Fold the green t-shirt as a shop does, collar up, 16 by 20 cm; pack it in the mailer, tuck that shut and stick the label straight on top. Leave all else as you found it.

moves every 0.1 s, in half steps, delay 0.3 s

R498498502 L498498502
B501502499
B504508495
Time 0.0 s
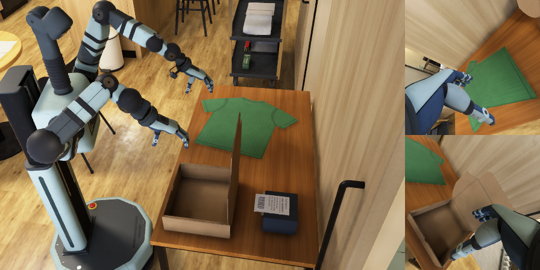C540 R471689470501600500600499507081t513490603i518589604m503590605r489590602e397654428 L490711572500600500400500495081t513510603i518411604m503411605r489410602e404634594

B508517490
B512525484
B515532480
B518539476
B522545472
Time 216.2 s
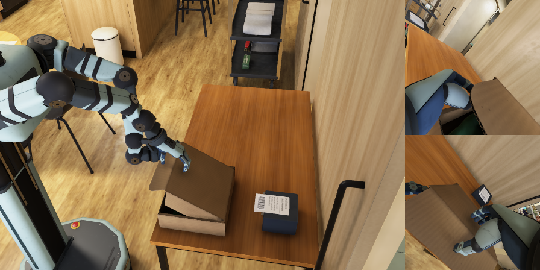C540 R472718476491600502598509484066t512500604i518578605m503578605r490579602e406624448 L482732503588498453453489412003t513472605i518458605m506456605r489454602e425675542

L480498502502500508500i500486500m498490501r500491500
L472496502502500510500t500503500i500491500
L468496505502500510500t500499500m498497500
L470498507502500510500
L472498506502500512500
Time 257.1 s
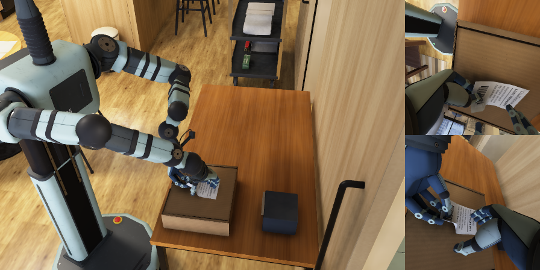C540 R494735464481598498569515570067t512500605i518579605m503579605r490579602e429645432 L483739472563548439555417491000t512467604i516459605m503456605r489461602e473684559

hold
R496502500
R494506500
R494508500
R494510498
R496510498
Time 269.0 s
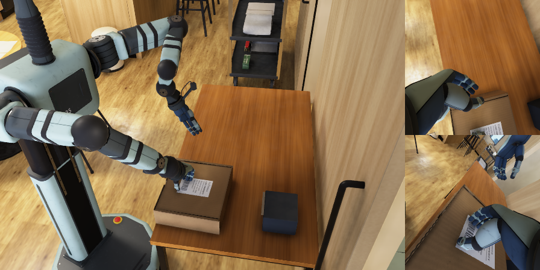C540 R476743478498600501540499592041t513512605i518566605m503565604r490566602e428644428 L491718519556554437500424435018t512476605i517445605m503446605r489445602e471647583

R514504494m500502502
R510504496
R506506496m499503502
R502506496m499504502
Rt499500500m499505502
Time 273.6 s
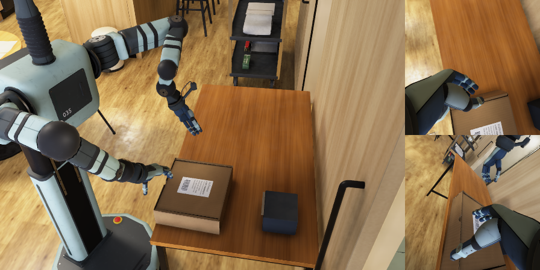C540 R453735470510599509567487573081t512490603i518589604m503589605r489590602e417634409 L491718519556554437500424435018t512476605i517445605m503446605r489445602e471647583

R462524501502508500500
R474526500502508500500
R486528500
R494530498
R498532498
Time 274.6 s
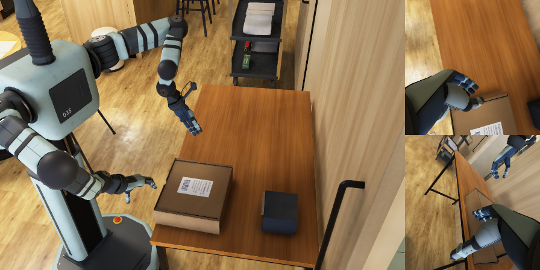C540 R439748470512599511574484566081t512490603i518589604m503589605r489590602e414651403 L492718519556554437500424435018t512476605i517445605m503446605r489445602e471647583

R516504496
R514500496
R514498496500500498500
R512498496
R512498496
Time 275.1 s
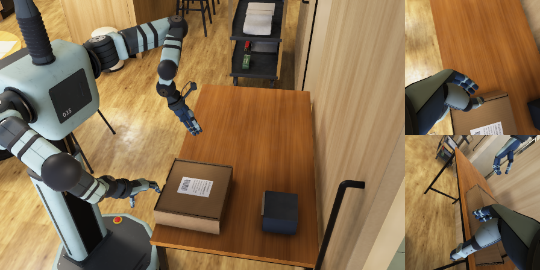C540 R443752469512599511574484566081t512490603i518589604m503589605r489590602e415653404 L491718519556554437500424435018t512476605i517445605m503446605r489445602e471647583

R512498496
R508498496
R506498498
R504500498
hold
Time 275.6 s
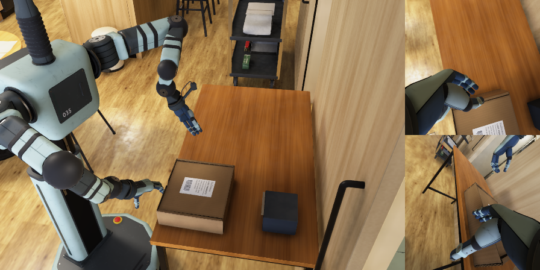C540 R447752468513599511574483566081t512490603i518589604m503589605r490590602e416652405 L491718519556554437500424435018t512476605i517445605m503446605r489445602e471647583

hold
hold
R490496500 Lt500504500i500497500m500496500r500496500
R482494498 Lt500507500i500493500m500493500r500493500
R480492496 Lt500510500i500490500m500490500r500490500
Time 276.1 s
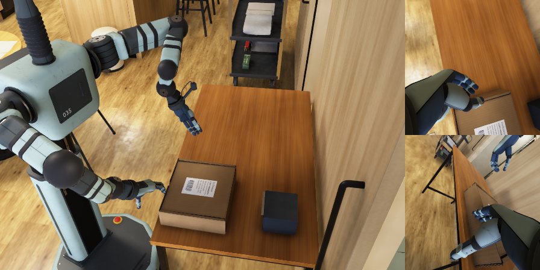C540 R448752468513599511573483566081t512490603i518589604m503589605r490590602e416652405 L491718519556554437500424435018t512476605i517445605m503446605r489445602e471647583

R478488496 Lt500511500i500489500m500489500r500489500
R480484494 Lt500512500i500489500m500489500r500489500
R482480490 Lt500512500i500489500m500489500r500489500
R482474482 Lt500512500i500489500m500489500r500489500
R482466474 Lt500511500i500489500m500489500r500489500
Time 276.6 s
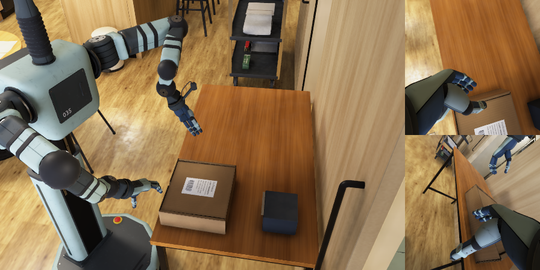C540 R444749467513599511574483566081t512490603i518589604m503589605r490590602e415651404 L491718519556554437500424435041t512487605i517434605m503434605r489433602e471647583

R483460466e467460469 Lt500511499i500492500m500489500r500490500
R485456460e463452469 Lt500511499i500492500m500489500r500492500
R485454456 Li500493499r500493500
R485454456 Li500495499r500495499
R487456456500506500500
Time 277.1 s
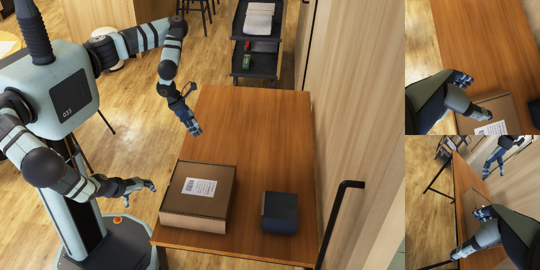C540 R440741460513599511574483566081t512490603i518589604m503589605r490590602e409643398 L492718519556554437500424435075t512504604i517418605m503417605r489416603e471647583

R487458458500512500500
R487460458500514500500 Lr500499500
R489460456500516500500
R489460454500516500500
R489462456500514500500
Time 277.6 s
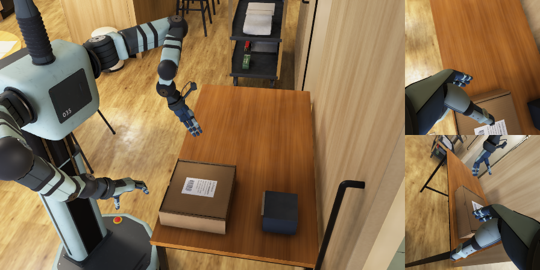C540 R437729448514599510577483561081t512490603i518589604m503589605r490590602e398629391 L491718519556554437500424435081t512510603i518411604m503411605r489410602e471647583

R491464458500514500500
R493466460500514500500
R493470462500512500500
R493474468500510500500
R496484482
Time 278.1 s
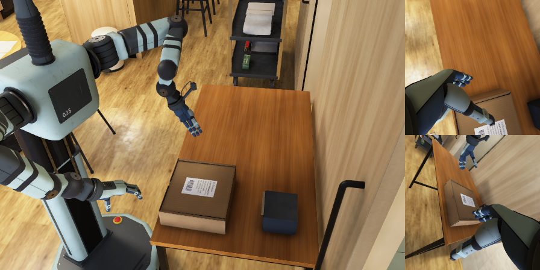C540 R435718436515599508585483549081t512490603i518589604m503589605r490590602e384618388 L491718519556554437500424435081t512510603i518411604m503411605r489410602e471647583

R498494494
hold
R500500500500500500500
hold
hold
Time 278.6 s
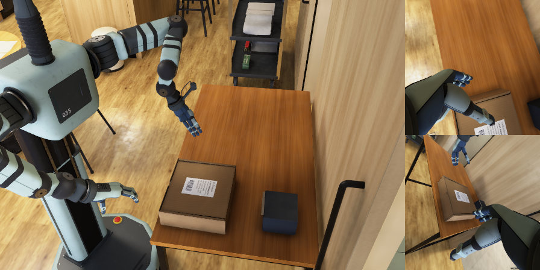C540 R434714430515599507588483544081t512490603i518589604m503589605r490590602e376613388 L491718519556554437500424435081t512510603i518411604m503411605r489410602e471647583

hold
hold
hold
hold
hold
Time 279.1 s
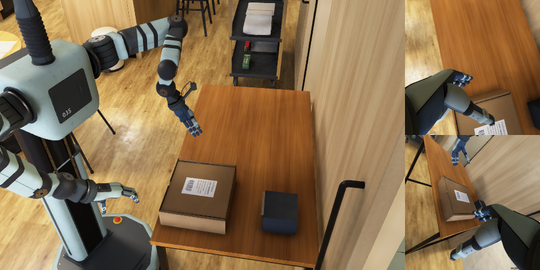C540 R434714430515599507588483544081t512490603i518589604m503589605r490590602e376613388 L491718519556554437500424435081t512510603i518411604m503411605r489410602e471647583

hold
hold
hold
hold
hold
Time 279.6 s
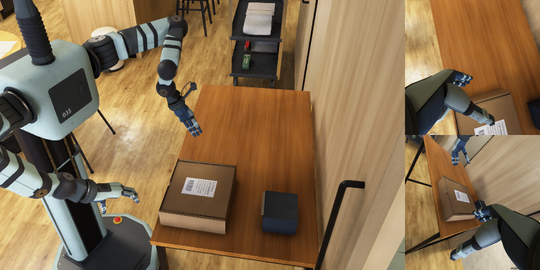C540 R434714430515599507588483544081t512490603i518589604m503589605r490590602e376613388 L491718519556554437500424435081t512510603i518411604m503411605r489410602e471647583

done
